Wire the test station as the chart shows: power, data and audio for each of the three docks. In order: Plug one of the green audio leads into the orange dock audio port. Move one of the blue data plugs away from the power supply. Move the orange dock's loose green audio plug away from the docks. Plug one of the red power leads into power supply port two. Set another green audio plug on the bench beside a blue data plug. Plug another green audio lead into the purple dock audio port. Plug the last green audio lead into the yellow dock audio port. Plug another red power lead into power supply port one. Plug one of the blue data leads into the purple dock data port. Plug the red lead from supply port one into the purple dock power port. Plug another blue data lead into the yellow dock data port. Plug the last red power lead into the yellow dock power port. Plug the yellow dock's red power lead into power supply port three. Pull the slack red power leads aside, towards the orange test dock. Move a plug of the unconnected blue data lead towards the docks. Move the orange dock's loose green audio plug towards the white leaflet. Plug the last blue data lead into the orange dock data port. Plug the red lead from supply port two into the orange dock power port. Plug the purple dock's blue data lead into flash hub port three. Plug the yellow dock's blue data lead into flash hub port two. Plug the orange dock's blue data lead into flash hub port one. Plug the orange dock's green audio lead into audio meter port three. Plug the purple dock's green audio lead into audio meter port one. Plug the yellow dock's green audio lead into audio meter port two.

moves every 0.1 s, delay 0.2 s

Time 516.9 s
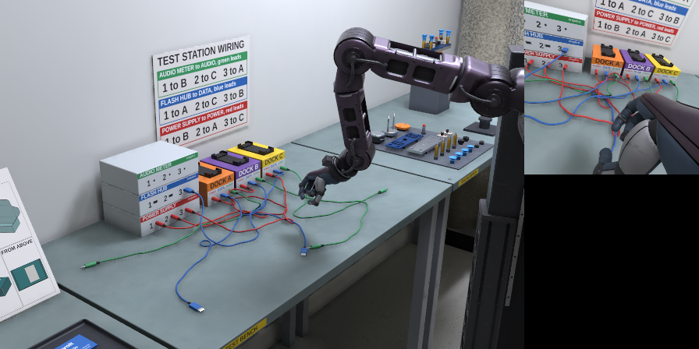C522 R533679640459589479453500588015t514520591i514558592m505537562r491534555l482533550e557577618

R501505485500481500500
R501505485500481500500
R500505485500481500500
R501506485500482500500
R501507485500482500500
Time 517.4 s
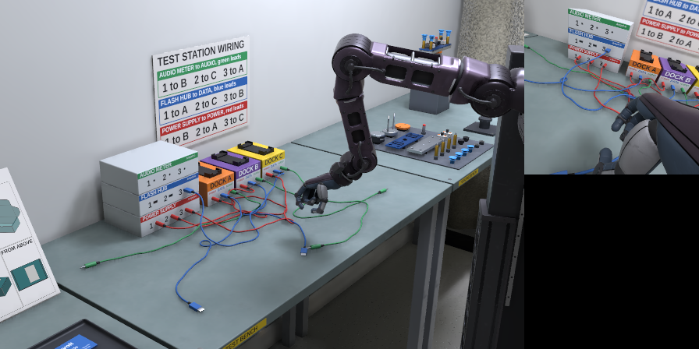C522 R533682632469589467426500568015t514520591i514558592m505537562r491534555l482533550e556580619

R500508486500483500500
R501513488500486500500
R501517491500490500500
R501519494500493500500
R500518496
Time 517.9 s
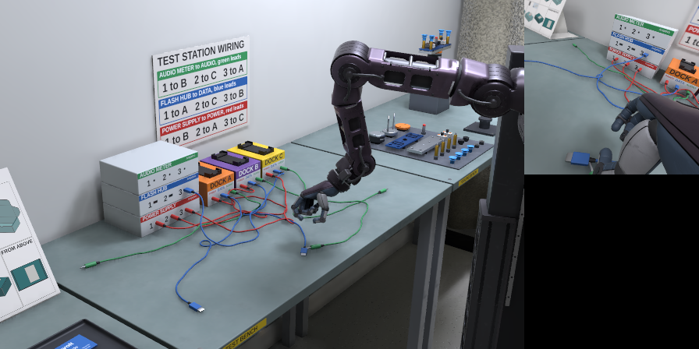C522 R534686625480589459410500543015t514520591i514558592m505537562r491534555l482533550e556585620

R501514498
R501509499500500500500
R501504499
hold
hold
